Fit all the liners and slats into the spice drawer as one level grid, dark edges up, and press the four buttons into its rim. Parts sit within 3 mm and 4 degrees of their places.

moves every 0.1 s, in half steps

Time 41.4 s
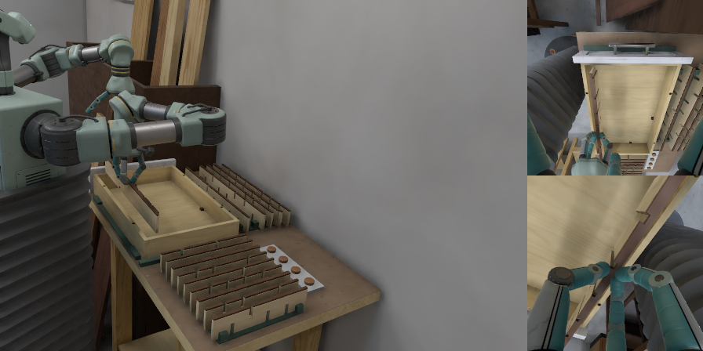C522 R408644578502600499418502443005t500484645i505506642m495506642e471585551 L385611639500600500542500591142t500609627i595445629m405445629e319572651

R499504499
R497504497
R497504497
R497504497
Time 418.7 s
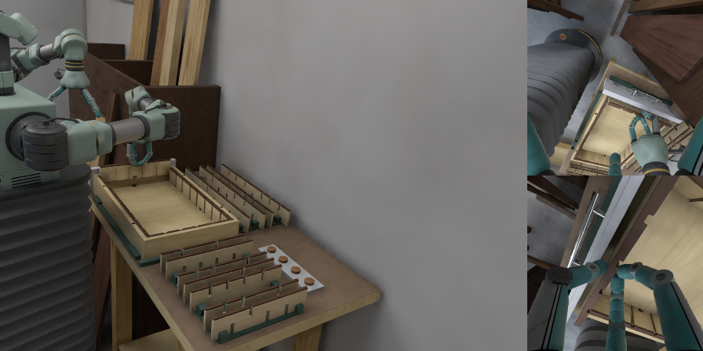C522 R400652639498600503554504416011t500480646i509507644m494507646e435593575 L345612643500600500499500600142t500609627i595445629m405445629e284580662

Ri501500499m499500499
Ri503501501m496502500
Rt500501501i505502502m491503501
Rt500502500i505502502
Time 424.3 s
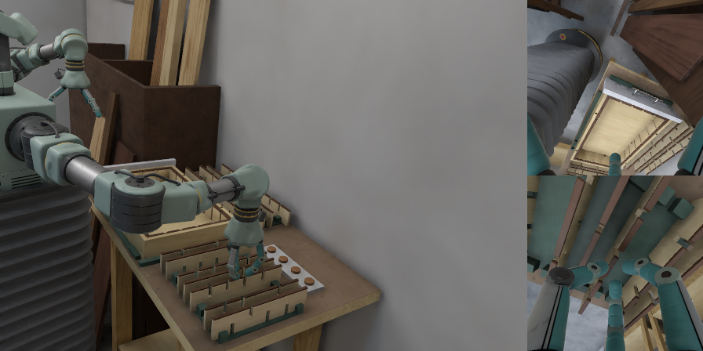C522 R503657488500600500556500417022t500481647i517509646m484510646e452594439 L345612643500600500499500600142t500609627i595445629m405445629e283580662

R496496501
hold
R497496500
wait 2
R497500500
R497502500
R497506500
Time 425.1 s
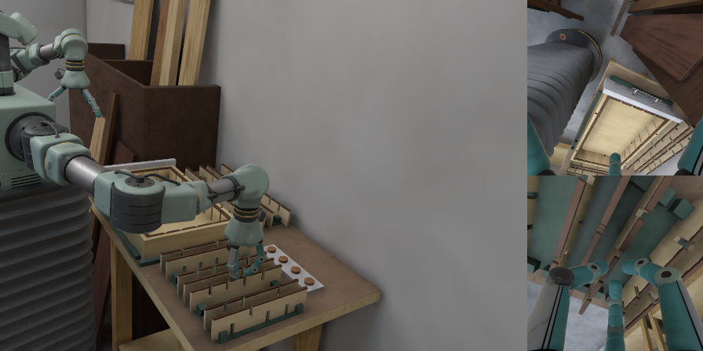C522 R503657488500600500556500417022t500481647i517509646m484510646e452594439 L345612643500600500499500600142t500609627i595445629m405445629e283580662

R499508501
R499512501
R499514501
R499514499
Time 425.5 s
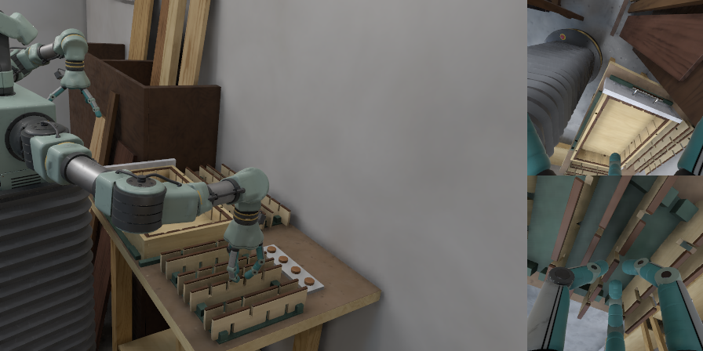C522 R503660488500600500556500417022t500481647i517509646m484510646e452594439 L345612643500600500499500600142t500609627i595445629m405445629e283580662

R499512499
R499510499
R499508499
R499506499
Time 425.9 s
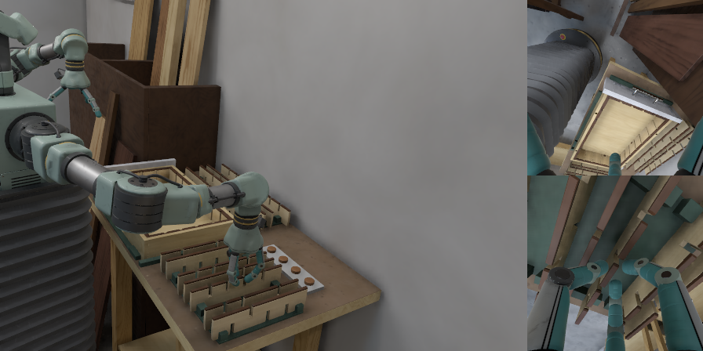C522 R503662488500600500556500417022t500481647i517509646m484510646e452594439 L345612643500600500499500600142t500609627i595445629m405445629e283580662

hold
R497500500
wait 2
Rt500501500i499500500m500499500
Rt500505500i496498500m503497500
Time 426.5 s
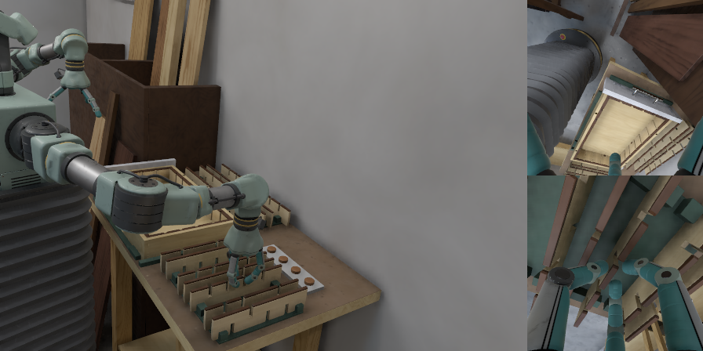C522 R503663488500600500556500417021t500482647i516509646m484510646e452594440 L345612643500600500499500600142t500609627i595445629m405445629e283580662

Rt500505500
Rt500506500i496498500m504498500
Ri496497500m504498500
Rt500500499i500499500m504497500
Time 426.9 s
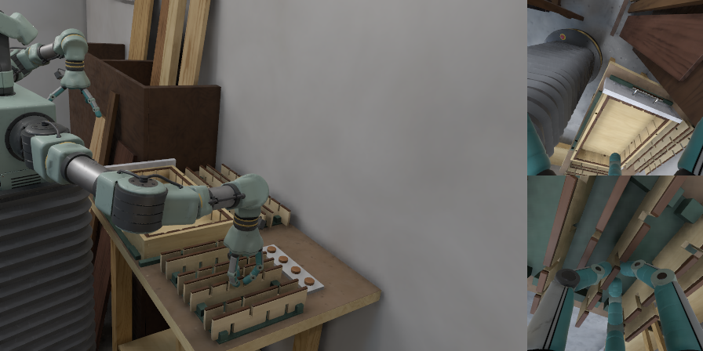C522 R503663488500600500556500417014t500486647i513508647m487508647e452594440 L345612643500600500499500600142t500609627i595445629m405445629e283580662

Rm504497500
Rt500500499i501500499m505496499
Rm505496500
Rm503498500
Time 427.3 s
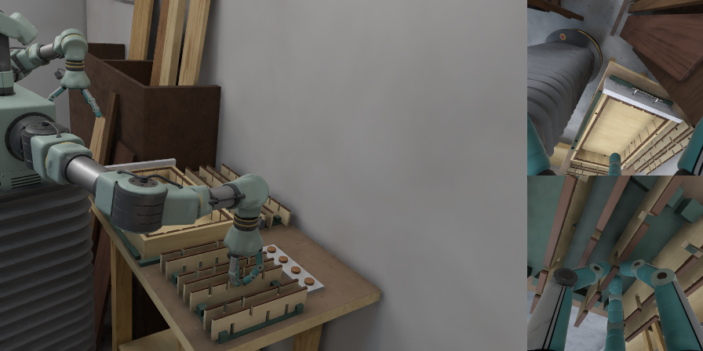C522 R503663488500600500556500417012t500484647i513507646m491506647e452594440 L345612643500600500499500600142t500609627i595445629m405445629e283580662

Rt500511494i487493493m513492491
Rt500521488i476486484m523486481
Rt500527483i471483477m528481473
Rm524482477
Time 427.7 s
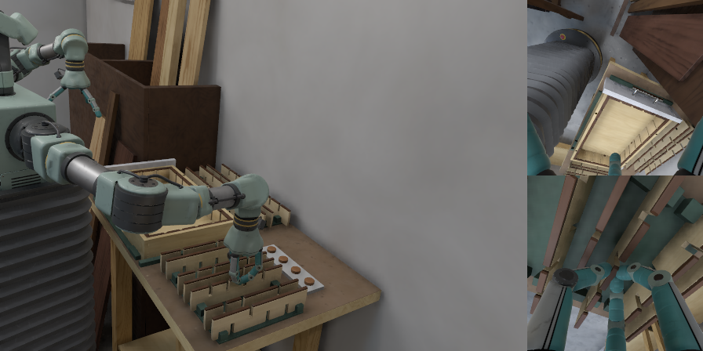C522 R503663488500600500556500417003t500487646i507505643m496505645e452594440 L345612643500600500499500600142t500609627i595445629m405445629e283580662

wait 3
R497494500
R496490499m523481478
R497486500
R497484500
R497484500
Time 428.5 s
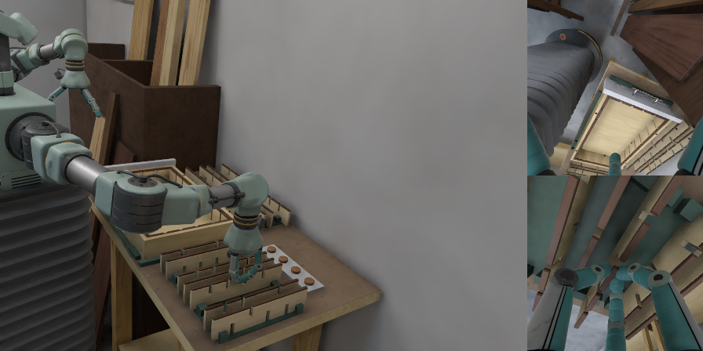C522 R503662488500600501556500417002t500487646i506505643m496505645e452594439 L345612643500600500499500600142t500609627i595445629m405445629e283580662

R497482500
R497480500
R499480499t501525484m522480478
R496480499
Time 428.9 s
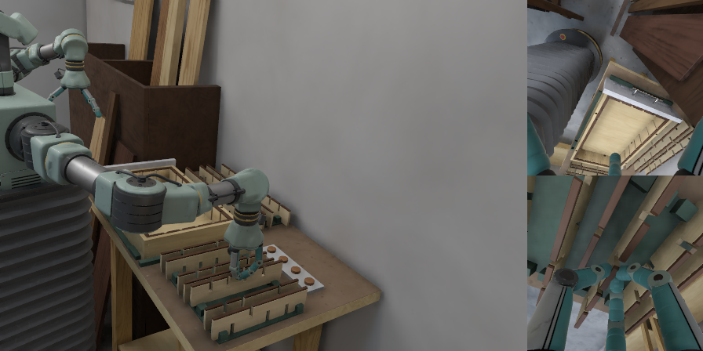C522 R503660488500600500556500417002t500487646i506505643m496505645e452594439 L345612643500600500499500600142t500609627i595445629m405445629e283580662

R496482499
R497484500
R497486500
R497490500497500500500
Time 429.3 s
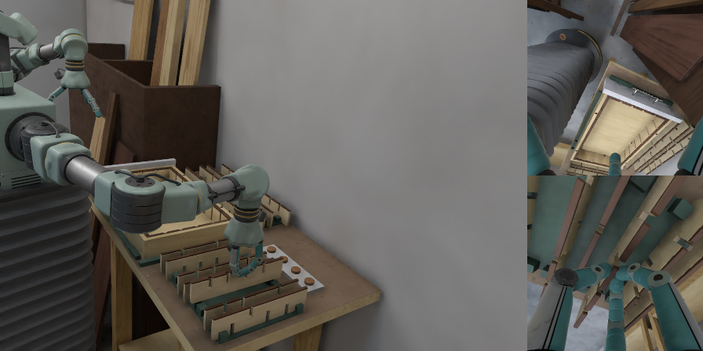C522 R503657488500600501556500417002t500487646i506505643m496505645e452594439 L345612643500600500499500600142t500609627i595445629m405445629e283580662

Rt501525484m521479479
hold
hold
R497486500
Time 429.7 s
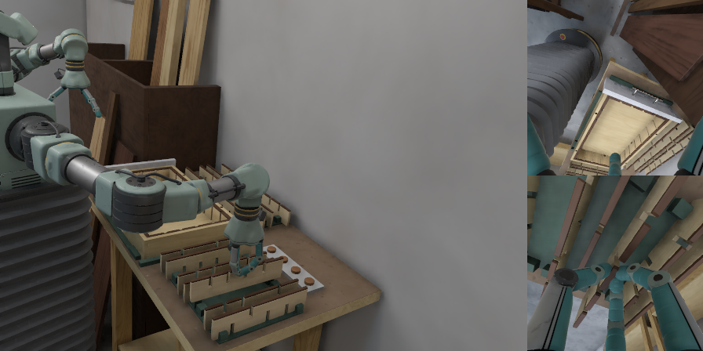C522 R503657488500600499556499417002t500487646i506505643m496504645e452594439 L345612643500600500499500600142t500609627i595445629m405445629e283580662

R494472500
R494450500
R493434501
R487424510t501525484m520478479
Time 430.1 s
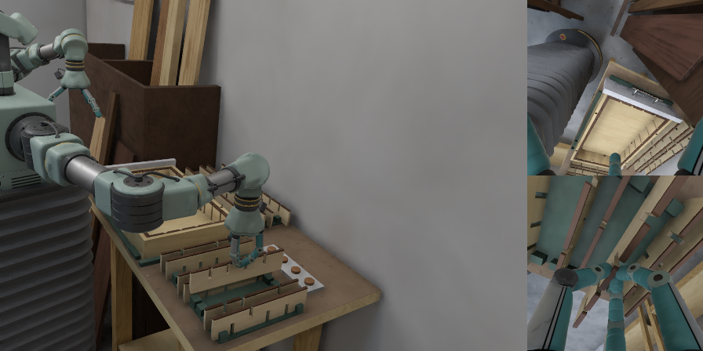C522 R502651488500600499556499417002t500487646i506505643m496504645e452593439 L346612643500600500499500600142t500609627i595445629m405445629e283580662

R479428524t501525484
R466448548t501525484
R455472568t501525484
R446492579t501525484i477485480
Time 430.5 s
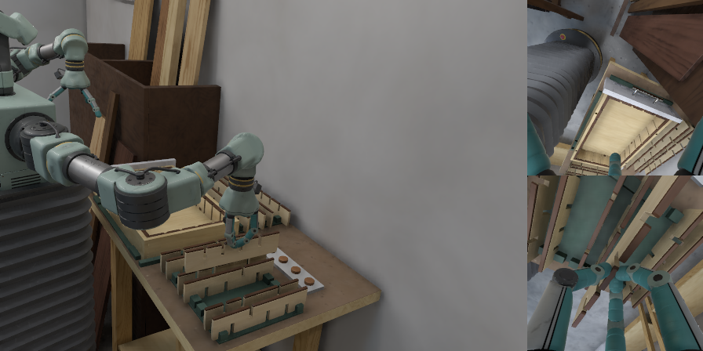C522 R497641496500600499556499417002t500487646i506505643m495504645e453592441 L345612643500600500499500600142t500609627i595445629m405445629e283580662

R441500582t501526483m520478479
R439500581t501526483
R439498581t502526484
R441494579t502526484m519478480e530488544
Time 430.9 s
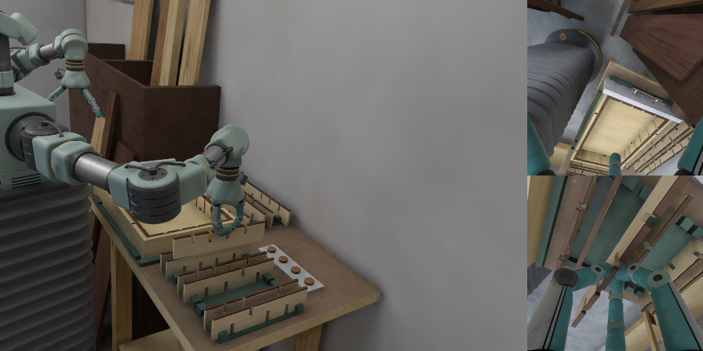C522 R487642510500600499556499417002t500487646i506505643m495504645e458592446 L345612643500600500499500600142t500609627i595445629m405445629e283580662

R442494578t502526484
R444496579501498501500t502526483
R444502579t502526483m519477480e533490558
R445500578t502526483
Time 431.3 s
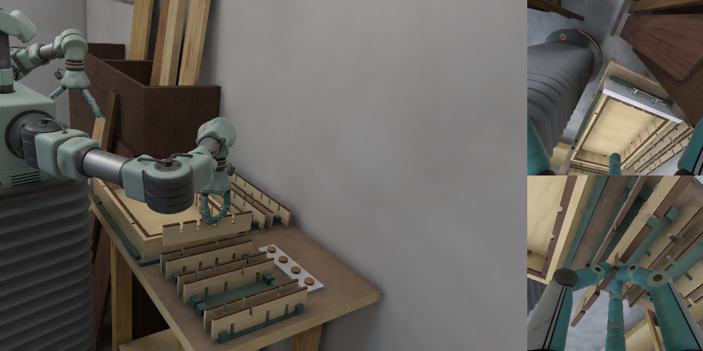C522 R478642524500600499557499418002t500487646i505505643m495504645e463590455 L345612643500600500499500600142t500609627i595445629m405445629e283579662

R444498576500500500500t502526483
R441498576t502526483e531492573
R438498579t502526483m519477480
R439496581t502526483m518477480
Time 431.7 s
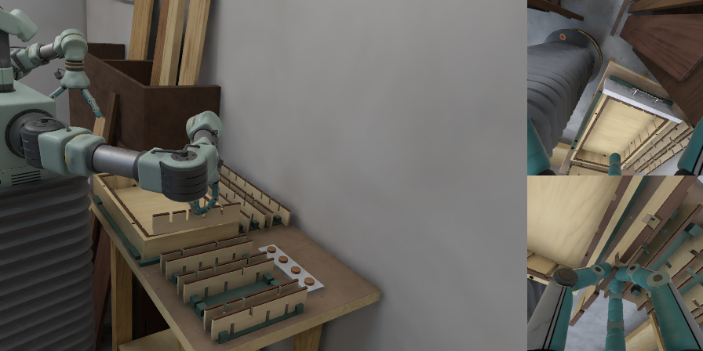C522 R469642538500600499557499418002t500487646i505505643m495504645e468589466 L345612643500600500499500600142t500609627i595445629m405445629e283579662

R439494581t502526483
R438494582t502526483
R437494584t502526483e520494602
R438496585t502526482
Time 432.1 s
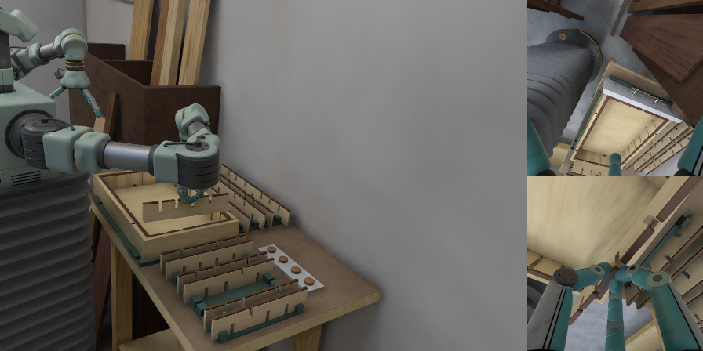C522 R460642550500600499557499418002t500487646i505505643m495504645e473588482 L345612643500600500499500600142t500609627i595445629m405445629e283579662

R441498582t502526482
R444496582t502526482
R442498581t502527483m518478481
R442500581500500503500t502527483
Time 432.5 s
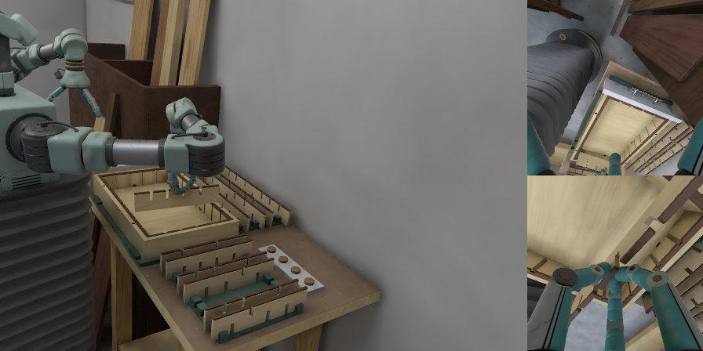C522 R449642566500600499557499418002t500486646i504505643m494503645e474588499 L345612643500600500499500600142t500609627i595445629m405445629e283580662

R439502578t502527483
R439502578t502527483
R441502576t502527483
R446502571t502527483
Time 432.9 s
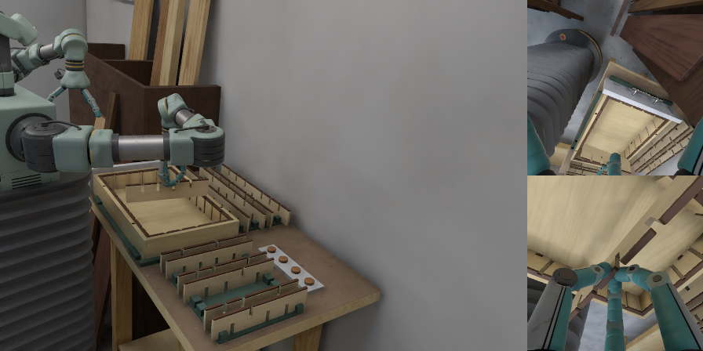C522 R440643580499600498557499418002t500486646i504505643m494503645e473588517 L345612643500600500499500600142t500609627i595445629m405445629e283580662

R451502561t502527483m518478481
R461504548t502527482
R472504534t502527482
R484502518t502527482
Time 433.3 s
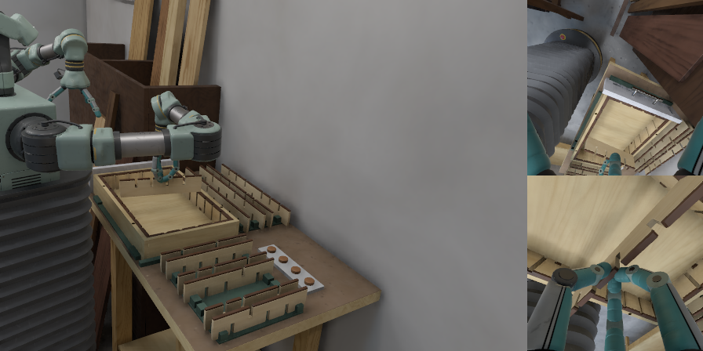C522 R433644589499600498557499418002t500486646i503505642m494503645e470589528 L345612643500600500499500600142t500609627i595445629m405445629e283580662

Rt502527482
Rt502527482
R500496497t502527482
Rt502527482
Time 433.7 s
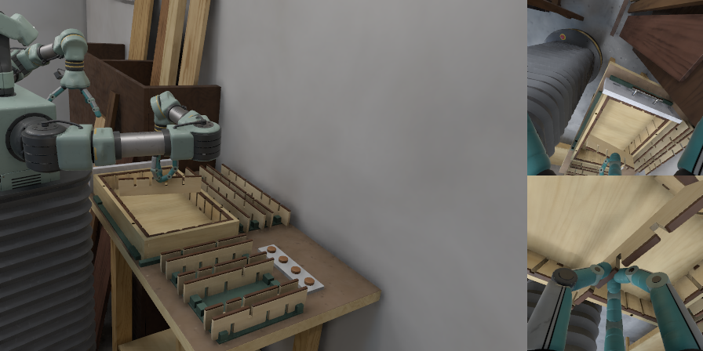C522 R433644589499600498557499418002t500486646i502505642m493502645e469589530 L345612643500600500499500600142t500609627i595445629m405445629e283580662

Rt502527482 L500498497
Rt502527482i481485482
Rt502527482m520480481
Rt502527483
